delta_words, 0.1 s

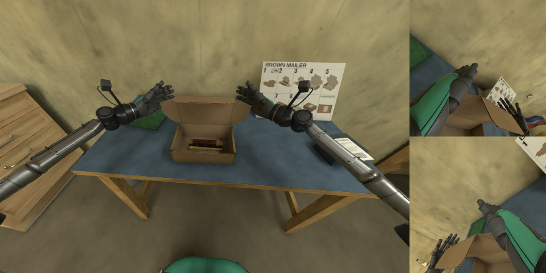R 112 253 461, -99 0 11, 11 7 99, 28, tips 56 104 74, 26 141 100, 4 153 102, -18 145 97, -40 121 88. L -120 255 470, 100 2 6, 6 -6 -100, 30, tips 55 -104 74, 27 -144 97, 5 -153 102, -18 -145 97, -40 -123 85. Base. Head 3 36. Camera 1287, 0 69 72, 100 1 0

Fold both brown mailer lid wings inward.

R left 23 up 7 near 13 tipaway 1 cw 4t500500500i500503496r500500500l499502496 L right 17 up 2 near 11 ccw 5 tipleft 1 open 1t500500500i500501500m500500500l501501501 B500500500
